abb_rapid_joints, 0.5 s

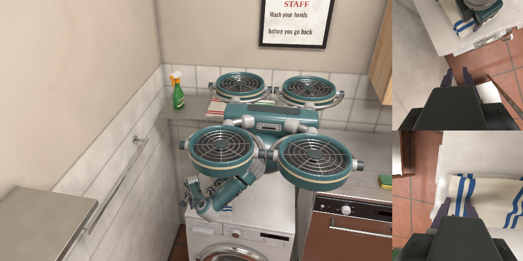R joints -2 -10 -31 74 -10 -77 25, 206 -28 867, 0 0 -100, 14 -99 0, 36. L joints 44 35 -77 100 53 -71 -46, 299 92 986, 6 -18 -98, -95 30 -11, 24. Torso joints 785. Camera -40 1141 2225, 23 -79 -56, -97 -25 -5
T_ROB_R: MoveAbsJ [-2.3,-9.6,-30.8,73.6,-9.6,-76.8,24.7], vmax, fine, tool0;
T_ROB_R: g_MoveTo 36.2;
T_ROB_L: MoveAbsJ [43.7,35.2,-76.7,99.9,52.8,-71.3,-45.5], vmax, fine, tool0;
T_ROB_L: g_MoveTo 24.3;
Set_torso [785.2];

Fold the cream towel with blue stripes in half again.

T_ROB_R: MoveAbsJ [-2.2,-9.7,-30.7,73.1,-9.6,-76.4,24.8], vmax, fine, tool0;
T_ROB_R: g_MoveTo 26.2;
T_ROB_L: MoveAbsJ [43.8,35.3,-76.7,99.9,52.9,-71.3,-45.5], vmax, fine, tool0;
